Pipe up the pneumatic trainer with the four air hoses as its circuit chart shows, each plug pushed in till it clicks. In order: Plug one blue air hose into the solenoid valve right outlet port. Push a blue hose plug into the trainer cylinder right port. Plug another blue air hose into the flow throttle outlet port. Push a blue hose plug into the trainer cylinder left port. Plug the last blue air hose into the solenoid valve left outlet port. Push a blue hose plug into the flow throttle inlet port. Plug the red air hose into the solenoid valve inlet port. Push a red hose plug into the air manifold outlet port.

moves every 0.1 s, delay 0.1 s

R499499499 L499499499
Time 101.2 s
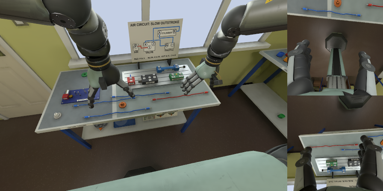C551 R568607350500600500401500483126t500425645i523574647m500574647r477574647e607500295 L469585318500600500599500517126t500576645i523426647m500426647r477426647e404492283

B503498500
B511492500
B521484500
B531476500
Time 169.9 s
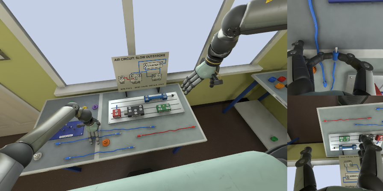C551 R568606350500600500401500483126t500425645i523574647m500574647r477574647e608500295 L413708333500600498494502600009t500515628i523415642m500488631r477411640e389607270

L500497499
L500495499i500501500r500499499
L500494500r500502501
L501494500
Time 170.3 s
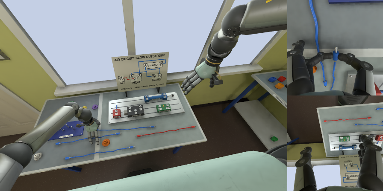C551 R568606350500600500401500483126t500425645i523574647m500574647r477574647e608500295 L413706333500600498494502600009t500515628i523417642m500488631r477409639e388607270

L501493499r500504502
L500493499
L500495499i500500501r500504502
Lm500505497r500504502
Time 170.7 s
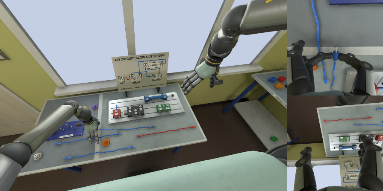C551 R568606350500600500401500483126t500425645i523574647m500574647r477574647e608500295 L413704333500600498494502600009t500515628i523416642m500488631r477414641e387606270

hold
hold
Lt500497499r500502501
hold
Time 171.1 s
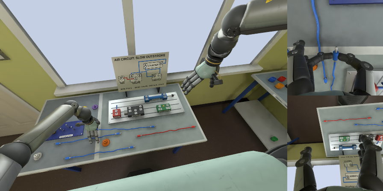C551 R568606350500600500401500483126t500425645i523574647m500574647r477574647e608500295 L413704333500600498494502600009t500515629i523416643m500488630r477417642e387606270

Lr500502501
Lr500502501
L500498499
L500497499
L501496499
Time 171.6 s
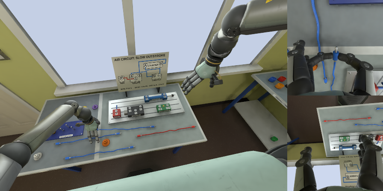C551 R568606350500600500401500483126t500425645i523574647m500574647r477574647e608500295 L413704333500600498494502600009t500515629i523417643m500488630r477419643e387606270

L501494499
L502492499
L502492499
L502493499
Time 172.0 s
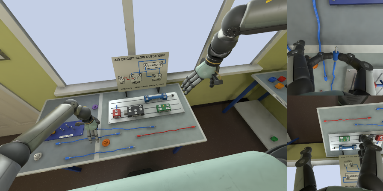C551 R568606350500600500401500483126t500425645i523574647m500574647r477574647e608500295 L414701333500600498494502600009t500515629i523417643m500488630r477419643e387605270

L501492500
L501492500
L501493499
L501495498
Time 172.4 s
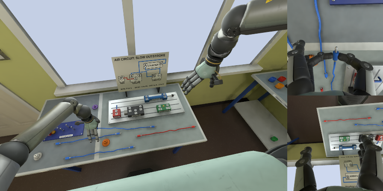C551 R568606350500600500401500483126t500425645i523574647m500574647r477574647e608500295 L414698334500600498494502600009t500515629i523417643m500488630r477419643e386605271

hold
hold
hold
hold
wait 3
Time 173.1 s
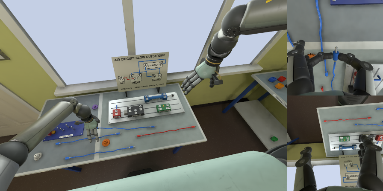C551 R568606350500600500401500483126t500425645i523574647m500574647r477574647e608500295 L414698334500600498494502600009t500515629i523417643m500488630r477419643e386604271

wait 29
L501494500503501500500
L502488500506502501500
R500499498 L503482499510504502500
L505478500512505502500
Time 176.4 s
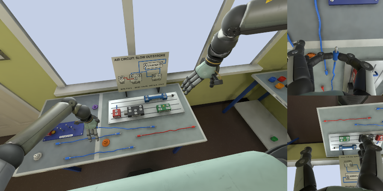C551 R568606350500600500401500483126t500425645i523574647m500574647r477574647e608500294 L415693334499600507497493600009t500515629i523417643m500488630r477419643e382604266

L506475501513505502500
L507476502513505502500
L508476502513505502500
L509475502513506501500
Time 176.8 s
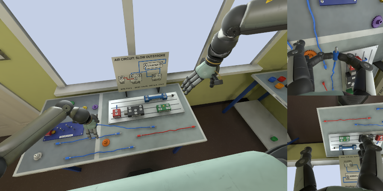C551 R568606350500600500401500483126t500425645i523574647m500574647r477574647e608500295 L418683336497597526505474597009t500515629i523417643m500488630r477419643e375601259

L510473502513506501500
L511474502512507500500
L512474503512507500500
L513474504512507500500
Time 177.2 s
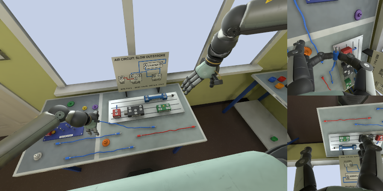C551 R568606350500600500401500483126t500425645i523574647m500574647r477574647e608500295 L423672338500590543514457589009t500515629i523417643m500488630r477419643e370598252

L515474504512508500500
L516474504511507500500
L516475504511507499500
L517475505511507499500
